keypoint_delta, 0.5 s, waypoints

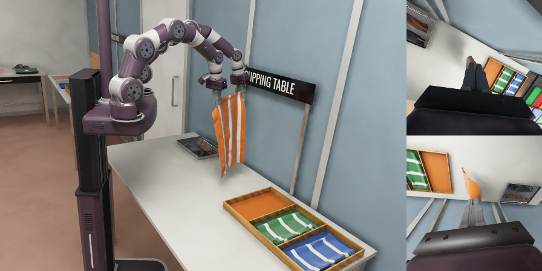R 92 391 1483, 13 98 12, -75 2 67, 2. L 239 391 1652, 28 96 8, 72 -16 -67, 6. Base. Camera 885, 2 36 93, 100 -6 0

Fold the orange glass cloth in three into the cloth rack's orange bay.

R498500510497500501504501495 L498501511498501499504500493 B528465432
